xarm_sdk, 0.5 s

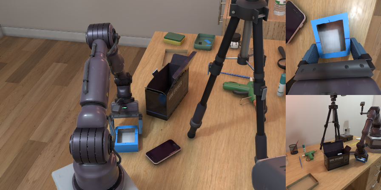R 209 274 783, -24 -44 -87, -87 49 -1, 88. Camera -150 -553 1627, 37 70 -61, 86 -50 -5
arm.set_servo_cartesian([209.1, 273.5, 782.8, -179.6, -30.0, -119.8])
arm.set_gripper_position(795)

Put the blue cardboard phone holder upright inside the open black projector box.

arm.set_servo_cartesian([209.2, 273.4, 781.3, -179.9, -30.2, -119.6])
arm.set_gripper_position(715)
